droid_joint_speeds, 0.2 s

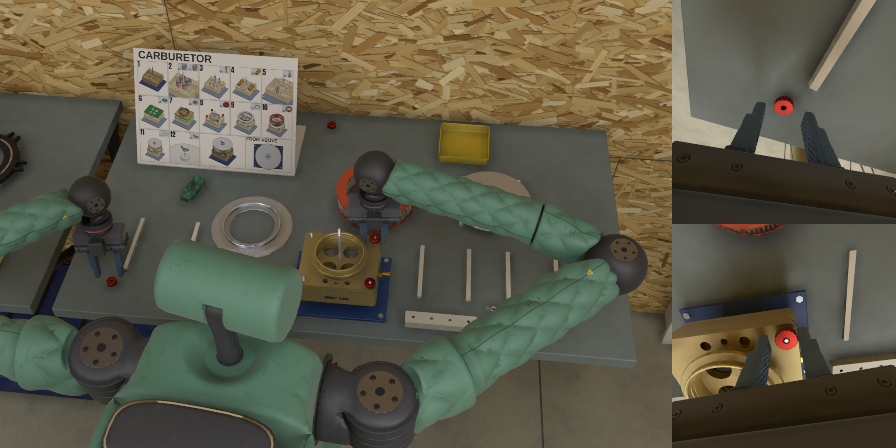R joints 92 50 -84 131 96 -95 -109, 567 -144 115, 0 0 -100, 17 -99 0, 32. L joints 100 93 -101 139 -81 96 -120, 415 445 41, -22 -5 -97, 24 -97 0, 42. Torso joints 530. Base. Camera -575 -334 1512, 63 15 -76, 21 -98 -2

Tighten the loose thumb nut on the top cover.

[-0.01, 0.02, 0.01, 0.00, -0.01, 0.03, -0.02, 1.00, 0.00, 0.00, 0.00, 0.00, 0.00, 0.00, 0.00, 0.62, 0.000, 0.000, 0.000, 0.00]
